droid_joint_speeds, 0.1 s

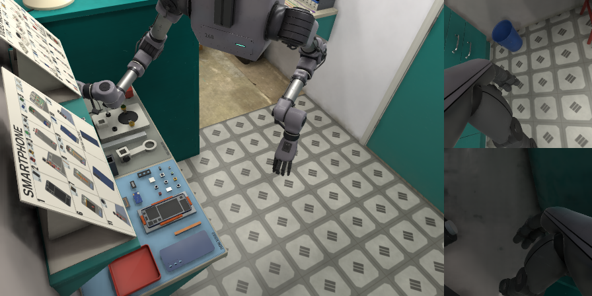R joints -17 33 92 -63 -66 80, 384 -611 1016, 10 -82 -56, 59 -40 70, 59, tips 15 10 125, 24 83 125, 5 83 125, -11 40 66, -27 38 59. L joints -57 7 126 0 -51 0, 82 305 826, -33 10 -94, -94 8 34, 96, tips 15 12 123, 26 -105 124, 5 -106 125, -16 -106 122, -40 -102 103. Torso joints 569. Base. Camera 1025 418 1857, -63 -27 -73, -44 90 5

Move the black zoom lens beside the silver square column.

[0.05, 0.07, -0.03, 0.32, 0.07, 0.56, 0.39, 0.000, 0.000, 0.000, 0.000, 0.000, 0.000, 0.000, 0.000, 0.000, 0.000, 0.000, 0.000, 0.000, 0.000, 0.000, 0.01, -0.01, 0.00, 0.00, -0.01, -0.01, 0.00, 0.000, 0.000, 0.000, 0.000, 0.000, 0.000, 0.000, 0.000, 0.000, 0.000, 0.000, 0.000, 0.000, 0.000, 0.000, 0.000, 0.000, 0.000, 0.00]
